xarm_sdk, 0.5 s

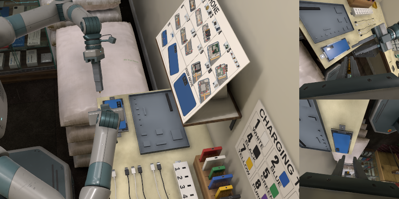R 512 -35 112, 0 71 -71, -100 0 0, 32. L 506 55 156, 0 -63 -77, -30 -74 60, 10. Base. Camera 474 -846 1219, 17 59 -79, 98 -21 5
right.set_servo_cartesian([511.6, -34.7, 112.3, -179.9, 44.9, -89.9])
right.set_gripper_position(213)
left.set_servo_cartesian([505.7, 55.3, 155.8, 142.2, -11.1, -13.9])
left.set_gripper_position(68)
base.move(0.0, 0.0, 0.0)

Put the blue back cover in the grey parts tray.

right.set_servo_cartesian([555.2, -20.8, 74.7, -179.8, 35.6, -90.5])
right.set_gripper_position(600)
left.set_servo_cartesian([494.9, 136.8, 152.6, 164.9, -21.4, -54.2])
left.set_gripper_position(0)
base.move(0.1, 0.0, 0.0)
